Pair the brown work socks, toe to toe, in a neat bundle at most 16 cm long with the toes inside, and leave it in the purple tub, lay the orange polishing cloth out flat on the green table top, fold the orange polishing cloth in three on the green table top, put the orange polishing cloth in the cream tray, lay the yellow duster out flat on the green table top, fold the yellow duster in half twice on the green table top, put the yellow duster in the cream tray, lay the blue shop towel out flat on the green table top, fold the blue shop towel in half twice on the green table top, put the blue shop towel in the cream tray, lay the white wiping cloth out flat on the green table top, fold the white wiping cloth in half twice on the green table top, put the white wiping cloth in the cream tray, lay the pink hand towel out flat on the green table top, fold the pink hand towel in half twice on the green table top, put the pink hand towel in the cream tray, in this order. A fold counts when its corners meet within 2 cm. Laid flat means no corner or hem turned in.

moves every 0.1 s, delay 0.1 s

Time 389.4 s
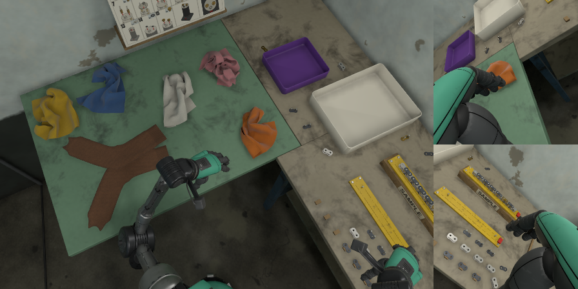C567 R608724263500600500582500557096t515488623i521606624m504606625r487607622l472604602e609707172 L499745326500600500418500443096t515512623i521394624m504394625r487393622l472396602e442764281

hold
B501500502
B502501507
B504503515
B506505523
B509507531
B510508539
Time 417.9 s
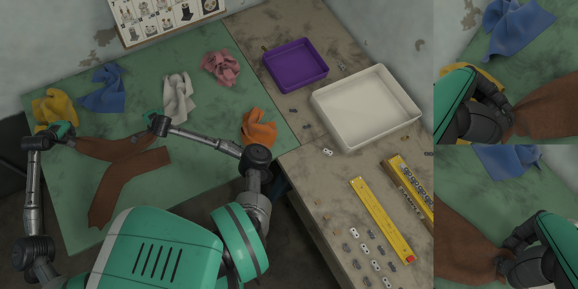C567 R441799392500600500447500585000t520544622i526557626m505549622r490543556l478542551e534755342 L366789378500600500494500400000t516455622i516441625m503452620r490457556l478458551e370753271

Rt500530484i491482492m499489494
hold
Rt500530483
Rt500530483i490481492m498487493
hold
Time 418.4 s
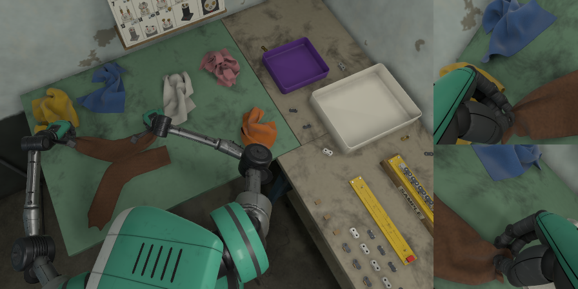C567 R441799392500600500447500585000t521545622i530556625m507549623r490543556l478542551e534755342 L366789377500600500494500400000t516455622i516441625m503452620r490457556l478458551e370753271

hold
R501493499i491480491 L502487496500497500500
R501485497500501500500 L504475491500493500500
R501478495500502500500 L506467487500491500500
R502479493500502500500t500531482i489482492 L507470485500492500500
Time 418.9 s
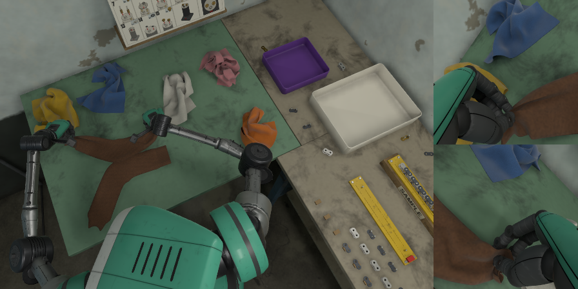C567 R441796392499600500448500585000t520544623i530555625m505548623r490543556l478542551e534753343 L367783375500600500500500400000t516455622i516441625m503452620r490457556l478458551e368752268

R502482492500502500500 L507472483500492500500
R502486492501502500500 L507474482500491500500
R503488491503502501500i492480491e507495500 L509476479500490500500
R504488489506502503500 L510478477501489501500
R505489487508502504500 L512479473502488501500
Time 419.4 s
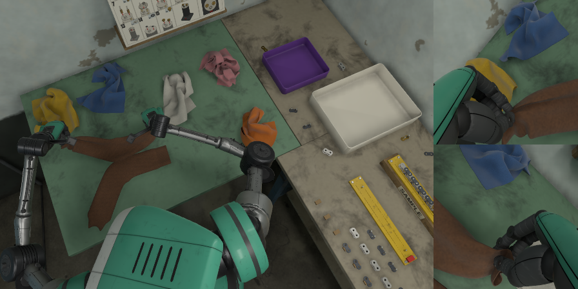C567 R442788388498600503451497587000t519544623i526557626m505548623r490543556l478542551e538751343 L371770366500600501516501401000t516455622i516441625m503452620r490457556l478458551e364751262

R505490485508501504500i494478490 L514481470503488501500
R505491484508501504500 L515483467503488500500
R505492483508502505500 L515484465502487500500
R506495480508502505500 L517485462502487501500
R506496481507502504500 L518487462502489501500e492498484
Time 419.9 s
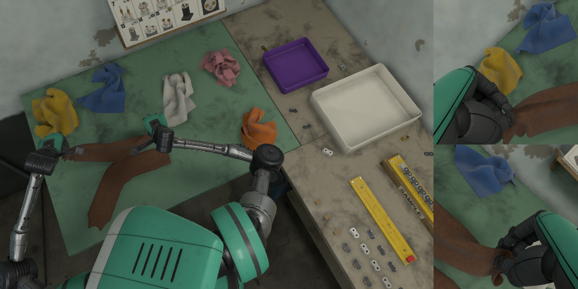C567 R444783380491598518454480587000t519544623i524557626m505548623r490543556l478542551e545753340 L378761351497600507537507407000t516455621i516441625m503453620r490457556l478458551e360752252

R504498487505501502500 L512492475501493500500
L504497490
R500500500
L500500501499500500500
hold
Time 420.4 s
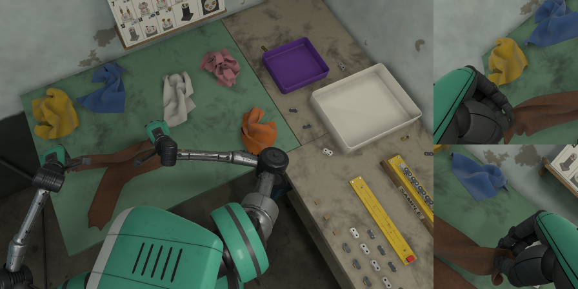C567 R445782376488596523456474586000t519544623i524557626m505548623r490543556l478542551e547754339 L381758342496600508545509411000t516455621i516441625m503453620r490457556l478458551e358752250

L501500499
hold
hold
hold
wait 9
R501491503503500501500 L496503501
